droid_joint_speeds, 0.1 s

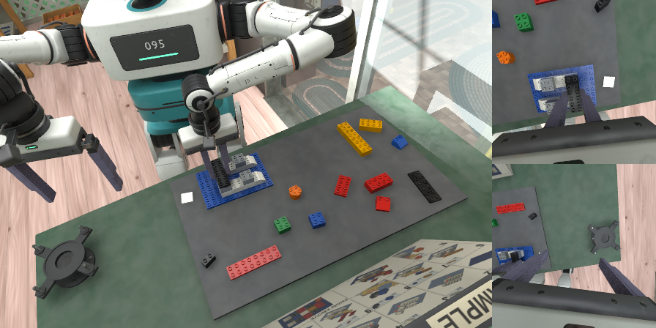R joints 121 29 -103 82 -64 96 -129, 494 -154 237, 0 0 -100, 0 -100 0, 128. L joints 105 33 -103 118 99 -80 96, 370 102 70, 0 0 -100, 23 -97 0, 31. Torso joints 348. Base. Camera 895 177 718, -64 0 -77, 13 99 -10

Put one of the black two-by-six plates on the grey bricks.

[-0.02, -0.02, -0.01, -0.04, 0.00, 0.00, -0.03, 0.00, -0.13, -0.02, -0.08, -0.03, -0.15, 0.09, 0.00, 0.83, 0.000, 0.000, 0.000, 0.00]
